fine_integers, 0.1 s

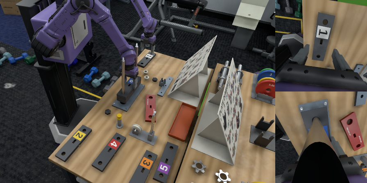R 456 -116 827, 8 -2 -100, 97 -24 9, 58. L 489 271 827, 0 0 -100, 95 -30 0, 72. Base. Camera 655 -990 1631, -12 71 -69, 98 21 5
45605,-11621,82730,24161,18947,810,5781,48900,27113,82697,25291,18569,45,7197,0,0,0

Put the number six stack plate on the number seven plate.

45502,-11673,82981,24219,18800,762,4785,48840,27143,82720,25288,18566,50,7197,0,0,0
